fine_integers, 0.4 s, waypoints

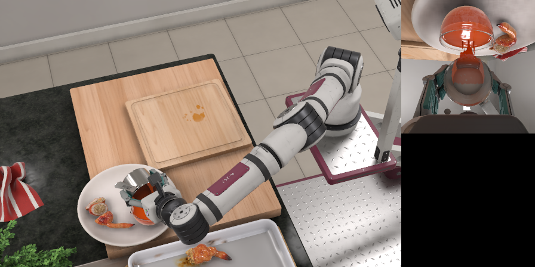R 915 223 144, 28 -86 -42, 95 31 0, 77. Camera 1022 1238 1445, -17 -65 -74, -96 28 -3
91475,22305,14382,12342,17015,-7835,7716

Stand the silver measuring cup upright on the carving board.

91167,23182,14558,11127,15387,-8806,6011
